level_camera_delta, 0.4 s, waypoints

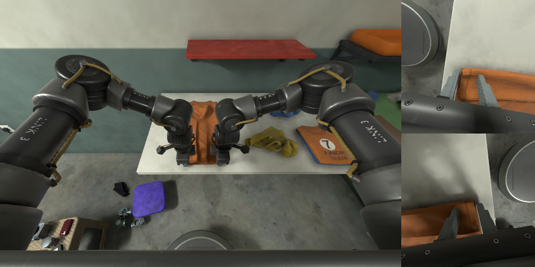R 85 569 342, -1 99 12, 1 12 -99, 36. L -68 569 339, 0 99 12, -1 -12 99, 36. Base. Head 0 49. Camera 1393, 0 75 66, 100 0 0

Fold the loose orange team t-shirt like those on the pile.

R500508500500500500494 L499509501500500500494 B500500500
